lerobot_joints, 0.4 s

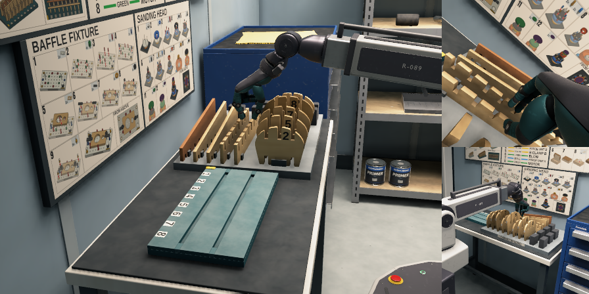R joints 11 97 41 4 -60 -6, 668 -97 112, 0 0 -100, 99 -11 0, 20, tips 15 30 122, 24 65 123, 6 65 123, -9 32 78, -18 32 70. Torso joints 480. Base. Camera 536 1203 518, 15 -92 -36, -99 -15 -4
{"j1.pos": 11.3, "j2.pos": 97.4, "j3.pos": 40.5, "j4.pos": 3.6, "j5.pos": -60.4, "j6.pos": -5.7, "grip.pos": 21, "thumb_x.pos": 14.9, "thumb_y.pos": 30.3, "thumb_z.pos": 122.3, "index_x.pos": 23.6, "index_y.pos": 65.0, "index_z.pos": 122.7, "middle_x.pos": 6.2, "middle_y.pos": 65.1, "middle_z.pos": 123.2, "ring_x.pos": -8.6, "ring_y.pos": 31.6, "ring_z.pos": 78.1, "little_x.pos": -18.1, "little_y.pos": 31.9, "little_z.pos": 70.3, "t1.pos": 480.0, "forward.pos": 0.0, "left.pos": 0.0, "turn_left.pos": 0.0}

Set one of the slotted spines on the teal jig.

{"j1.pos": 11.1, "j2.pos": 96.2, "j3.pos": 39.1, "j4.pos": 3.2, "j5.pos": -59.5, "j6.pos": -5.6, "grip.pos": 21, "thumb_x.pos": 15.0, "thumb_y.pos": 30.3, "thumb_z.pos": 122.3, "index_x.pos": 23.5, "index_y.pos": 65.1, "index_z.pos": 122.6, "middle_x.pos": 6.9, "middle_y.pos": 64.4, "middle_z.pos": 122.5, "ring_x.pos": -8.8, "ring_y.pos": 31.1, "ring_z.pos": 78.2, "little_x.pos": -17.4, "little_y.pos": 32.1, "little_z.pos": 70.6, "t1.pos": 480.0, "forward.pos": 0.0, "left.pos": 0.0, "turn_left.pos": 0.0}
